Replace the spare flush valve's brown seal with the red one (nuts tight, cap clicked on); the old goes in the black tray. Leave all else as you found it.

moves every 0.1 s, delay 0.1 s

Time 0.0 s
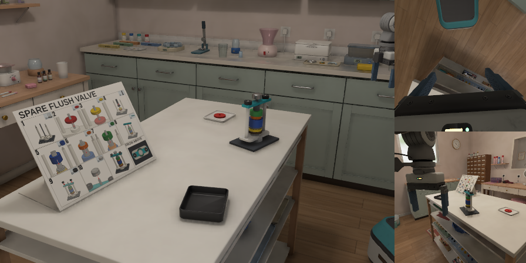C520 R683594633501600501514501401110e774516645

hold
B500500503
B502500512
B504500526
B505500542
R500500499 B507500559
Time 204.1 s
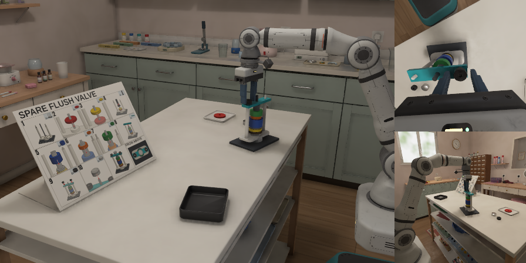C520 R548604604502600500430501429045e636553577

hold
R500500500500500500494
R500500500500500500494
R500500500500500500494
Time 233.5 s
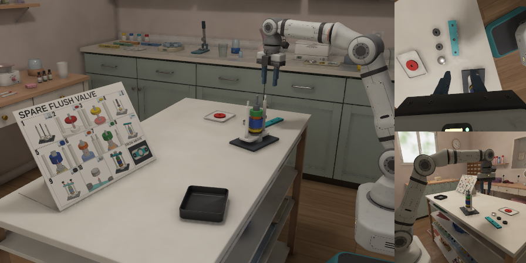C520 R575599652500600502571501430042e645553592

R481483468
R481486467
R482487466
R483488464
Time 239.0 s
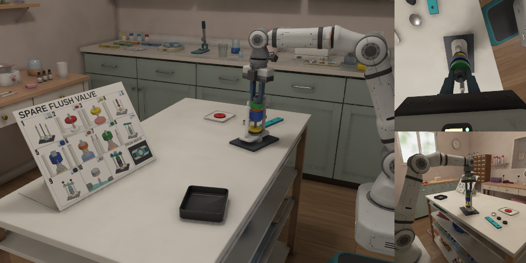C520 R557606614500600501571501430025e643551578

hold
R500498501
R500496501
R500495501
R500495501
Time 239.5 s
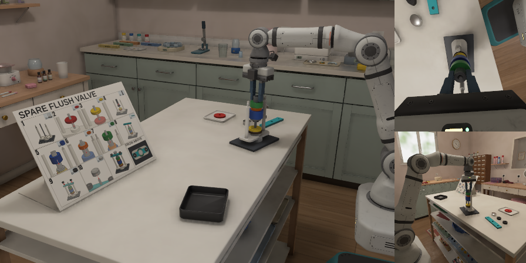C520 R557605614500600501571501430025e643551578

R500491501
R500486501
R500483500
R500483500
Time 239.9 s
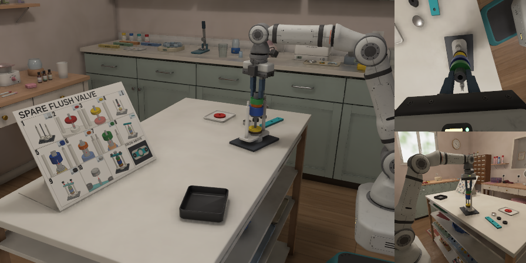C520 R557601614500600501571501430025e643551579

R501483500
R501483501
R500484501
R500485500
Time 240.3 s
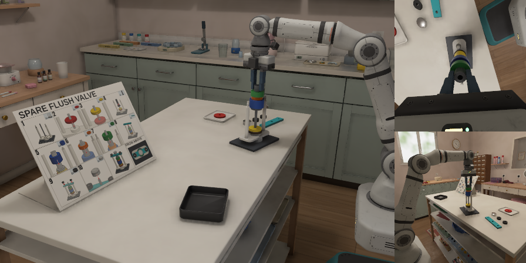C520 R557594614500600501571501430025e642551579

R501485500
R501484500
R500485500
R499485500
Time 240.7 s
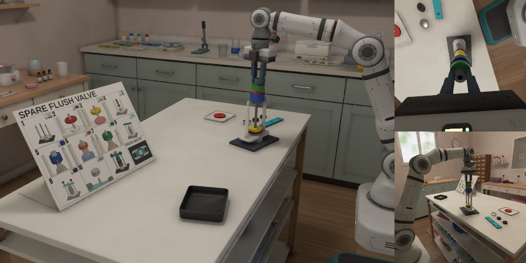C520 R557588614500600501571501430025e641551579

R499484500
R500483500
R500484501
R499485501
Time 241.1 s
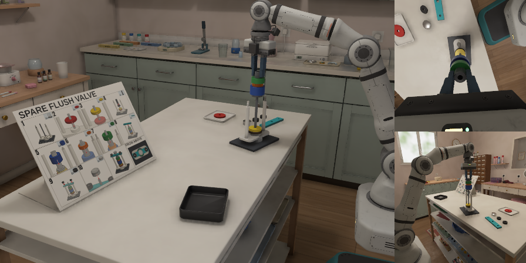C520 R557581614500600501571501430025e639553580

R499491501
R500496500
hold
hold
R505500506
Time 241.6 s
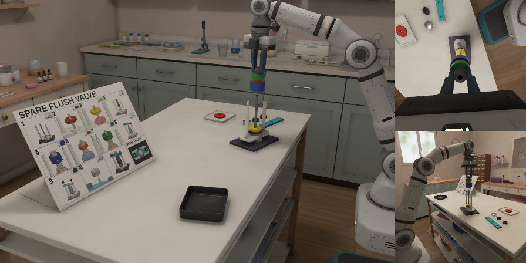C520 R557578614500600501571501430025e637554581

R510499512
R515498519
R518497523
R521499526
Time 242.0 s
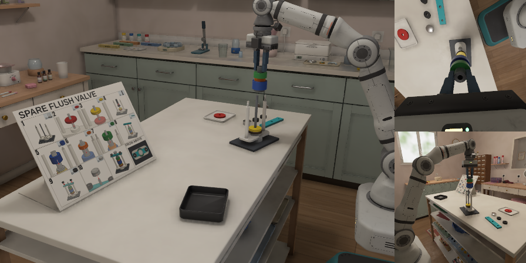C520 R561578618500600501571501430025e639553582

R522500526
R521501525
R520501525
R520505525
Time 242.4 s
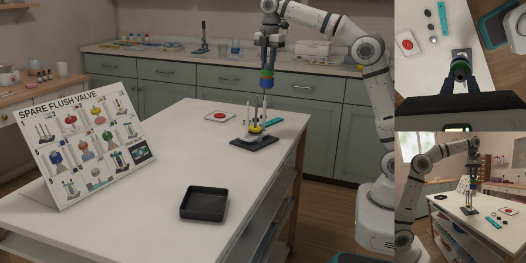C520 R569578629500600501571501430025e644551584

R519508524
R518514521
R515519517
R511525511
